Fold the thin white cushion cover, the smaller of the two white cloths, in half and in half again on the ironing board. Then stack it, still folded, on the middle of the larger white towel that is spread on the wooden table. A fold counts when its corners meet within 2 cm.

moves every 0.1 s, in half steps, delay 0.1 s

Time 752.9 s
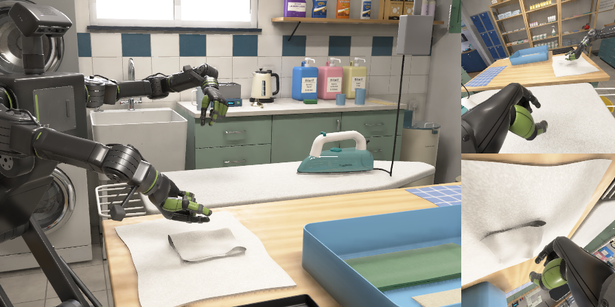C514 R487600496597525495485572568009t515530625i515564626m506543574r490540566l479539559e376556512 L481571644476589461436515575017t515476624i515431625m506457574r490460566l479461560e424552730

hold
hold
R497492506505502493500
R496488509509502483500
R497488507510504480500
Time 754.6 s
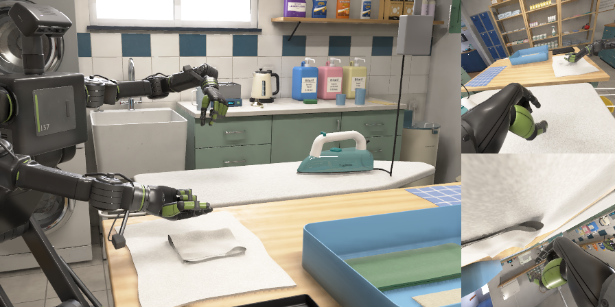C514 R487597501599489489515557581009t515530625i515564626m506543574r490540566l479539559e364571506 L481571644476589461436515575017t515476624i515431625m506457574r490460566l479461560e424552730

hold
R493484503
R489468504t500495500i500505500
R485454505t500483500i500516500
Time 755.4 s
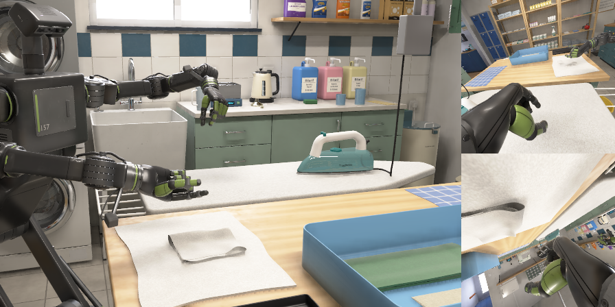C514 R482584503599489489515557581046t515505625i515589626m506543574r490540566l479539559e358565501 L481571644476589461436515575017t515476624i515431625m506457574r490460566l479461560e424552730

R461440523510518512500
R452442525513522515500
R448446529513524515500
R445448530513524515500
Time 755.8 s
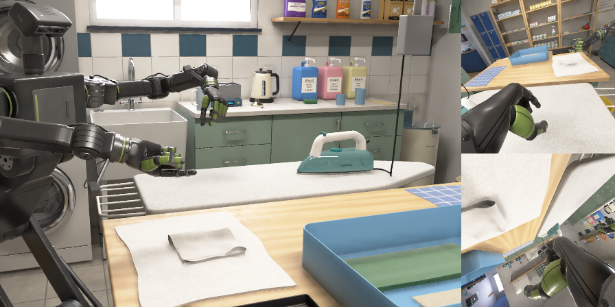C514 R474573508597499475521552582049t515503624i515590626m506543574r490540566l479539559e349548496 L481571644476589461436515575017t515476624i515431625m506457574r490460566l479461560e424552730

R446454528513522515500
R453464520510520512500
R468478510506514509500
R481486504505508507500
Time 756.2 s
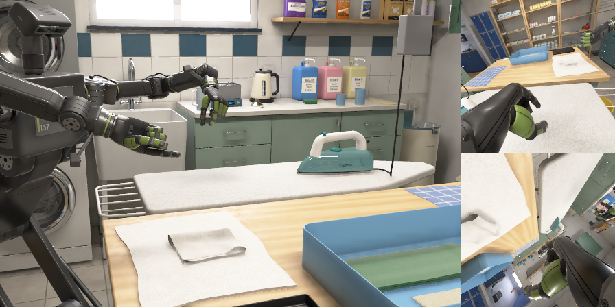C514 R463565513592510461530548583049t515503624i515590626m506543574r490540566l479539559e344520500 L481571644476589461436515575017t515476624i515431625m506457574r490460566l479461560e424552730

R485490503503506505500
R485490505502506502500
R482486509502504502500
R482484509504506503500e488484508
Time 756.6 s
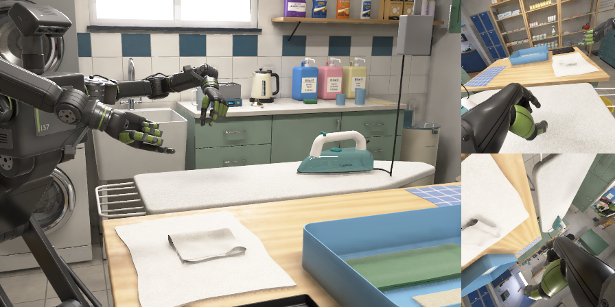C514 R460563514589514457532547582049t515503624i515590626m506543574r490540566l479539559e343511504 L481571643476589461436515575017t515476624i515431625m506457574r490460566l479461560e424552730

R482488507504506503500e489492504
R482488507504506503500e487494502
R482486507503506505500e488494500
R471478515505510507500e478484506
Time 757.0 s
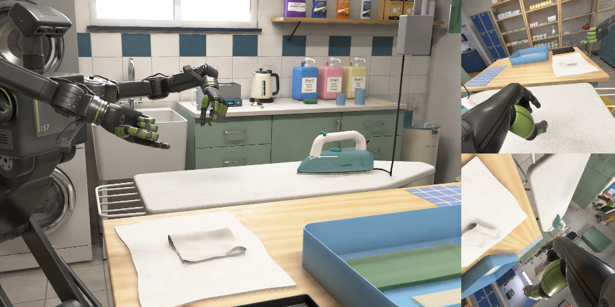C514 R457560515587517454534546582049t515503624i515590626m506543574r490540566l479539559e340508506 L481571644476589461436515575017t515476624i515431625m506457574r490460566l479461560e424552730

R453470524508516510500e465470514
R446470526510518512500e462468515
R453472524508516510500e469472514
R469482514507510507500e481482513
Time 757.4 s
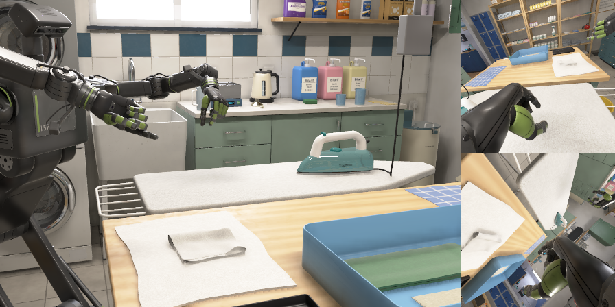C514 R447555520580526446540544580049t515503624i515590626m506543574r490540566l479539559e333503508 L481571644476589461436515575017t515476624i515431625m506457574r490460566l479461560e424552730

Re493492507
hold
hold
R496498499
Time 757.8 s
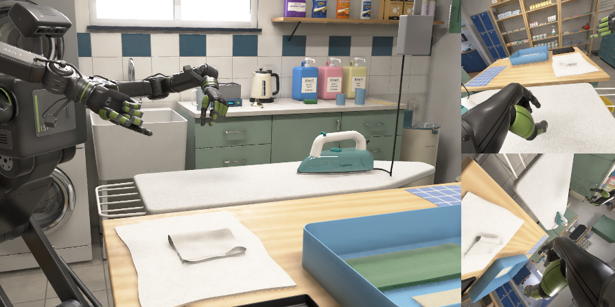C514 R445554521578529444541544580049t515503624i515590626m506543574r490540566l479539559e331501509 L481571644476589461436515575017t515476624i515431625m506457574r490460566l479461560e424552730

hold
hold
R496498499
R496498499
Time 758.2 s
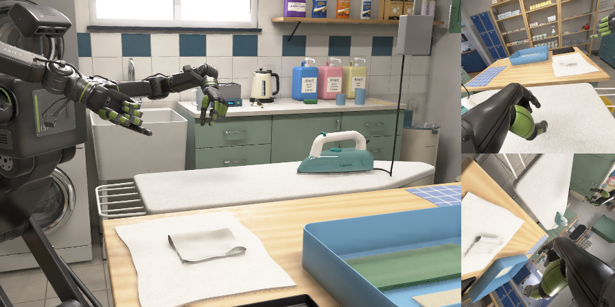C514 R445554521578529444541543580049t515503624i515590626m506543574r490540566l479539559e331501509 L481571644476589461436515575017t515476624i515431625m506457574r490460566l479461560e424552730

hold
hold
hold
hold
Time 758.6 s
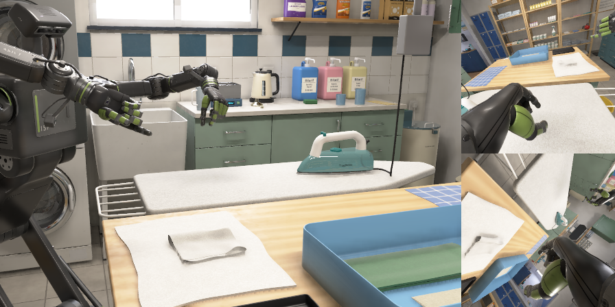C514 R445554521578529444541543580049t515503624i515590626m506543574r490540566l479539559e331501509 L481571644476589461436515575017t515476624i515431625m506457574r490460566l479461560e424552730

hold
hold
hold
hold
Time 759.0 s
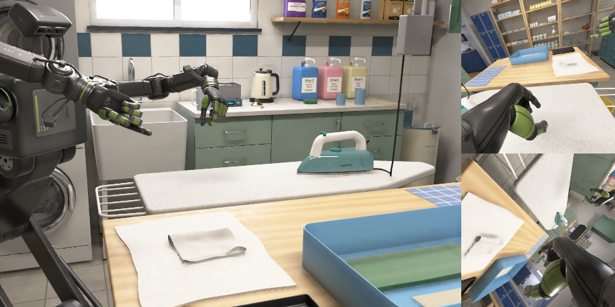C514 R445554521578529444541543580049t515503624i515590626m506543574r490540566l479539559e331501509 L481571644476589461436515575017t515476624i515431625m506457574r490460566l479461560e424552730

done
